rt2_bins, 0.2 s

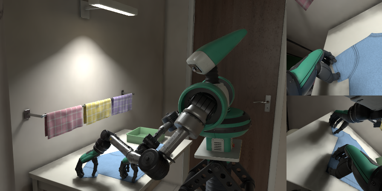R 363 205 836, 3 0 -100, 100 -9 3, 37, tips 15 21 124, 21 73 125, 4 73 125, -12 74 122, -28 76 109. L 565 249 836, 0 2 -100, -91 -42 -1, 37, tips 15 -20 124, 21 -73 126, 4 -73 125, -12 -74 122, -27 -76 109. Base. Camera -149 1234 1414, 39 -91 -15, -92 -40 1

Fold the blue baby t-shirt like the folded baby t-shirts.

0 128 128 128 128 128 128 182 128 132 128 128 124 128 128 124 128 128 124 128 128 124 128 128 128 128 128 128 128 182 128 124 128 128 133 128 128 133 128 128 132 128 128 132 128 128 128 128
